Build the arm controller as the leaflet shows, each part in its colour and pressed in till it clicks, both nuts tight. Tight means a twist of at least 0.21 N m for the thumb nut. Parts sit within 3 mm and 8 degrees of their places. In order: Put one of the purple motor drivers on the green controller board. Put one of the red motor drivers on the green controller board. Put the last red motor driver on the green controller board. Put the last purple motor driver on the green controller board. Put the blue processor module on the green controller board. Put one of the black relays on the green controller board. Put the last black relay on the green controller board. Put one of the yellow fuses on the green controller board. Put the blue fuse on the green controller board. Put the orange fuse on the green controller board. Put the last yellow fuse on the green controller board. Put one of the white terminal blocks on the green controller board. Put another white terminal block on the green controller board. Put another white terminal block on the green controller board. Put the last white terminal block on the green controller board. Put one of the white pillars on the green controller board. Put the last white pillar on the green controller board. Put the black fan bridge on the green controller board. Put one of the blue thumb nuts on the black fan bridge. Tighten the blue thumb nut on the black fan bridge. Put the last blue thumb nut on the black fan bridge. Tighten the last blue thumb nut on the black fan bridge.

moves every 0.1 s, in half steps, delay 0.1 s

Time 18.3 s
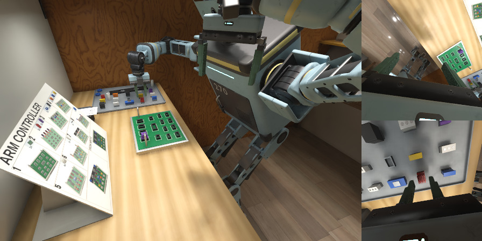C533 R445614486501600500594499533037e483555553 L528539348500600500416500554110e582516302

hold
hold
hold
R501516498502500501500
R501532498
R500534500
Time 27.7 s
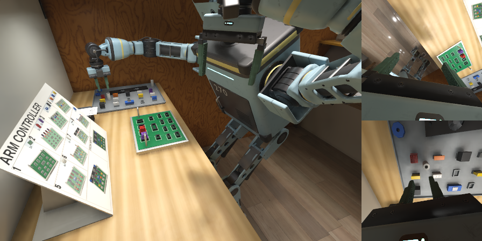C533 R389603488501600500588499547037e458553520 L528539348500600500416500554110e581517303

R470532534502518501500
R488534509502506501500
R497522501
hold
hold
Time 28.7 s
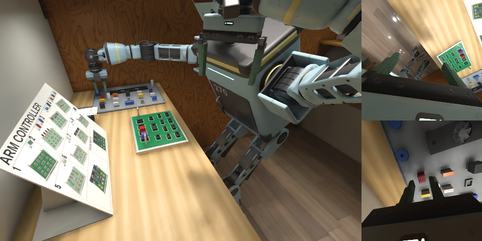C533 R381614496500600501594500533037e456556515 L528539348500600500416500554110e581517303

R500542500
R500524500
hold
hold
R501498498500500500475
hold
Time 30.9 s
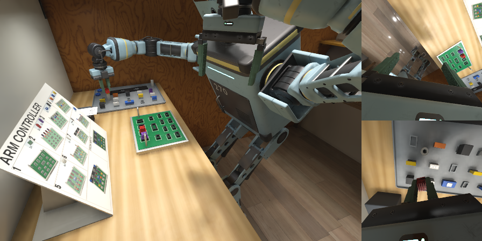C533 R400602476499600500573501569021e460552524 L528539348501600500416500554110e581516302

R565494424501464498500
R565494424501464498500e494490485
R566492427498464499500
R566492427498464499500
R566492427499464497500
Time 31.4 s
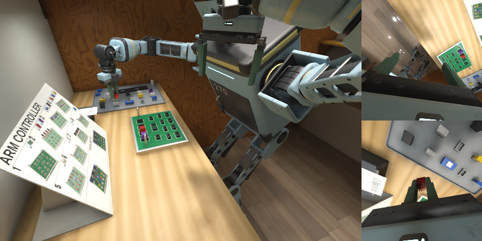C533 R418600456499600500545501589021e459551522 L528539348501600500416501554110e581516302

R567492425501462498500
R564494426500464500500
R564494426498464499500e487490454
R566492427498464499500
R566492427500464500500
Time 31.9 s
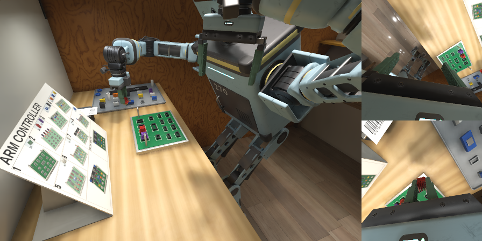C533 R436598436500600500512500599021e456550511 L528539348500600500416501554110e581516302

R566502427500464500500
R561514431500464500500
R549540445498466499500
R536560460498468499500
R519562478500478500500
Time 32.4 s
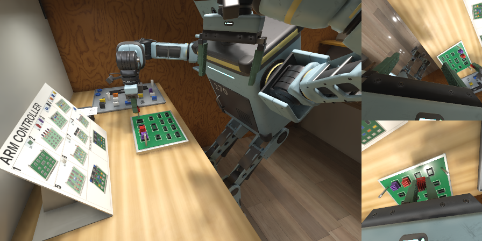C533 R453601417500600500478500597021e453551495 L528539348500600500416500554110e582516302

R507550492500490500500
R503526499
R499508502
hold
R500500500
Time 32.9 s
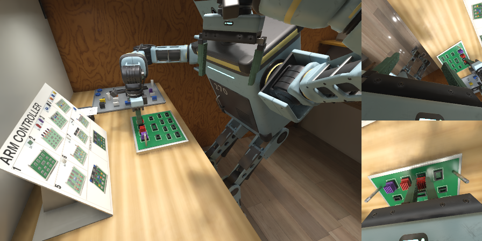C533 R456612415500600499468501595021e453556492 L528539348500600500416500554110e582516302

Re499492502
hold
hold
hold
R502508501502496501500
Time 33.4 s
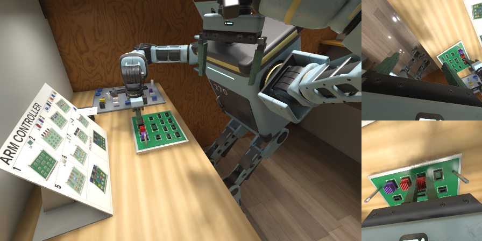C533 R456612415500600499468501595021e453556493 L528539348500600500416500554110e581516303

R504516502
R503522499
R500524500
R502524501500498500500
R502528501
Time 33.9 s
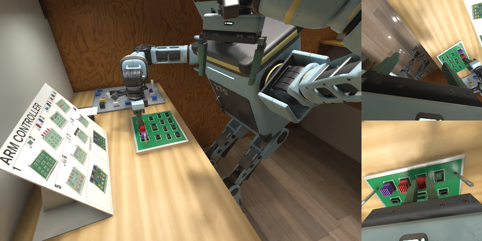C533 R456615415500600500466500594021e453557492 L528539348500600500416500554110e581516303

R502528501
hold
R502512501
R502506501
R502504501
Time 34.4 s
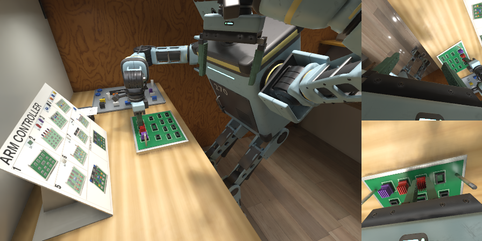C533 R456617415499600500465500594021e453558492 L528539348500600500416500554110e581517303

hold
hold
R502504501501500498510
hold
R500502500
hold
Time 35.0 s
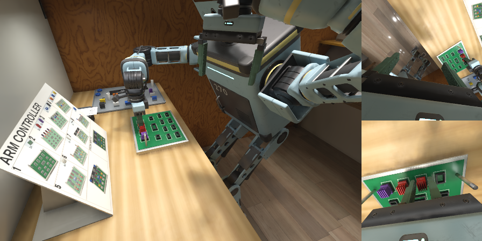C533 R457617415500600500465500594031e453558492 L528539348500600500416500554110e581516303

R500492500
R500480500
R500462500499502502500
R499444502500504500500
R498434517500514500500
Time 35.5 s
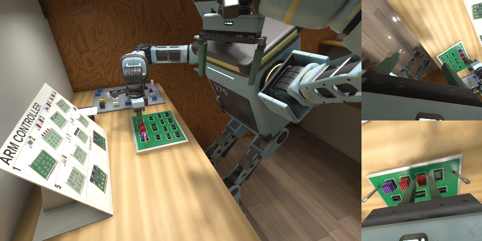C533 R457611415499600500466500594031e453556492 L528539348500600500416500554110e581516303

R493432542500528500500
R490448568500538500500
R488478587501540498500e514484586
R489500599501540498500
R488508601500542500500
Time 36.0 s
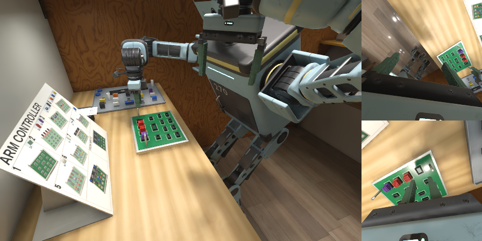C533 R454599431500600500495500600031e454549506 L528539348500600500416500554110e581516302

R487510602500542500503
R487510602501540498500
R488508601501540498500
R488508601500540500500
R489508602502542501504
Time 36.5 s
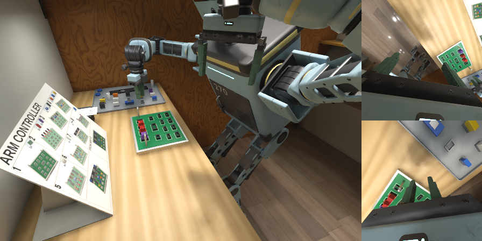C533 R450601459500600499534500594032e465552533 L528539348500600500416500554110e581516302

R491508603503542499500
R494510602501540498500
R497510601500540500500
R499508600502540501500
R503508602502542501500
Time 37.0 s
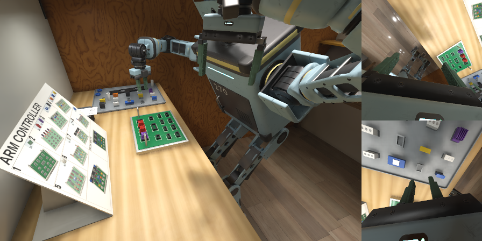C533 R448604487500600500568500574035e483554554 L528539348500600500416500554110e581516302

R510508602500542500500
R516508603500542500500e584506546
R517512597500540500500e580510537
R516520587500536500500e570512530
R514530562500528500500e554506518
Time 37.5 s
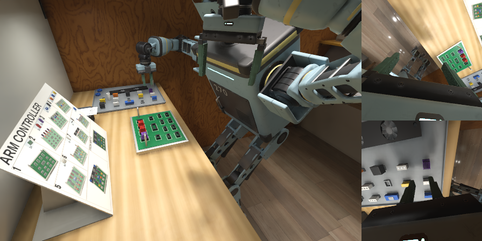C533 R451607514500600499591500542035e506555567 L528539348500600500416500554110e581517303

R508538532502516501500e526500507
R503532511503506499500
R501514503
R500504500
hold
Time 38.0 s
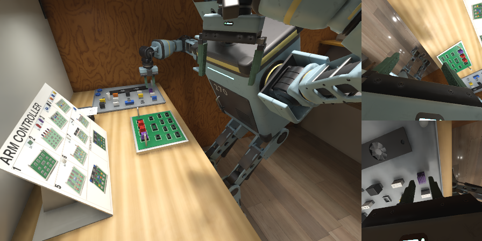C533 R453613521500600500595500532035e513556569 L528539348500600500416500554110e581517303

hold
hold
R499516497
R500532496499498502500
R500534496
R501528498
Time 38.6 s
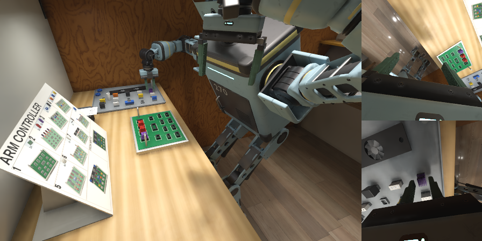C533 R453618520500600500594501533035e512555569 L528539348500600500416500554110e581517303

R500516500
hold
hold
R500500500500500500477
hold
hold
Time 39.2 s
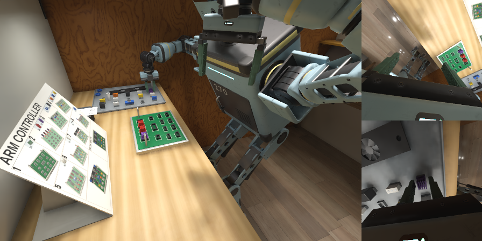C533 R453621520499600499594501533031e512555569 L528539348500600500416500554110e581517303

hold
hold
hold
R500490500
R500476500
R499456497500498500500
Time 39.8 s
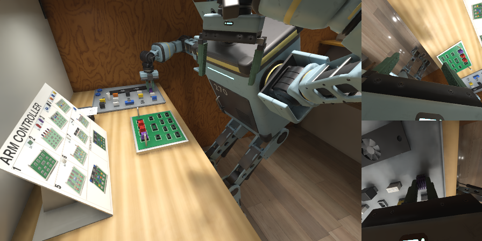C533 R453619520499600500594501533021e512555569 L528539348500600500416500554110e581517303

R496438491500492500500
R487432465500478500500
R478438437499462497500
R471460416501456498500
R470480401500456500500
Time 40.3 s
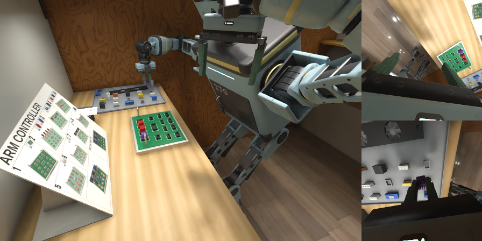C533 R449604510500600499585500552021e506554567 L528539348500600500416500554110e581517303

R477488393500456500500
R486490394498456499500
R496490395498456499500e422492443
R502490394500454500500e426486439
R506488394500454500500
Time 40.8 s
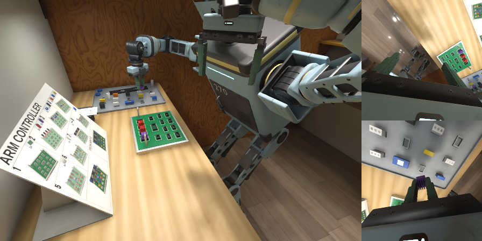C533 R446600481500600500556500583021e482553553 L528539348500600500416501554110e581516303

R511490394498456499500
R513490393498456499500
R513488393500456500500
R515488394499456502500e449488410
R515492394497456501500e457484408
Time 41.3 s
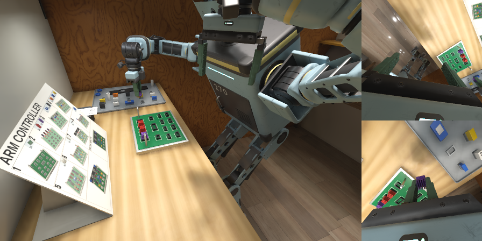C533 R449597452501600501517499599021e464551531 L528539348500600500416501554110e581517303

R517502395498456499500
R515518403500456500500
R511546426500458500500
R507568454500462500500
R503568479498474499500
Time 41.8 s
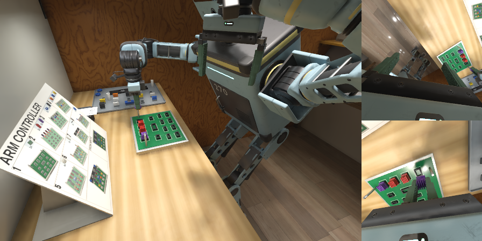C533 R453603428501600501476499597021e454551506 L528539348500600500416501554110e581516303

R501552494497488501500
R500528500
hold
hold
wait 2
R502506501
